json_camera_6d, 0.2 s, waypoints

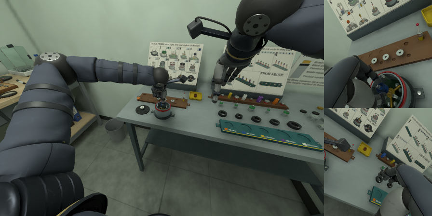R 179 -60 363, 0 78 62, 37 -58 72, 96, tips 15 -12 123, 21 106 124, 4 106 125, -13 107 122, -28 104 102. L 4 -34 620, 5 78 63, 11 62 -78, 8, tips 15 -31 124, 16 -63 125, 7 -44 65, -10 -42 57, -21 -41 52. Camera 449, 0 -78 -62
{"right": {"position": [0.179, -0.060, 0.363], "rotation": [-0.927, -0.232, 0.294, 0.374, -0.580, 0.723], "gripper": 0.096, "thumb": [0.015, -0.012, 0.123], "index": [0.021, 0.106, 0.124], "middle": [0.004, 0.106, 0.125], "ring": [-0.013, 0.107, 0.122], "little": [-0.028, 0.104, 0.102]}, "left": {"position": [0.004, -0.034, 0.620], "rotation": [0.993, -0.110, 0.053, 0.110, 0.621, -0.776], "gripper": 0.008, "thumb": [0.015, -0.031, 0.124], "index": [0.016, -0.063, 0.125], "middle": [0.007, -0.044, 0.065], "ring": [-0.010, -0.042, 0.057], "little": [-0.021, -0.041, 0.052]}}

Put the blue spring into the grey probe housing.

{"right": {"position": [0.179, -0.060, 0.363], "rotation": [-0.927, -0.232, 0.294, 0.374, -0.580, 0.723], "gripper": 0.096, "thumb": [0.015, -0.012, 0.123], "index": [0.021, 0.106, 0.124], "middle": [0.004, 0.106, 0.125], "ring": [-0.013, 0.107, 0.122], "little": [-0.028, 0.104, 0.102]}, "left": {"position": [0.004, -0.020, 0.631], "rotation": [0.993, -0.110, 0.052, 0.109, 0.621, -0.776], "gripper": 0.000, "thumb": [0.016, -0.038, 0.123], "index": [0.016, -0.057, 0.123], "middle": [0.007, -0.044, 0.065], "ring": [-0.010, -0.043, 0.057], "little": [-0.021, -0.041, 0.052]}}
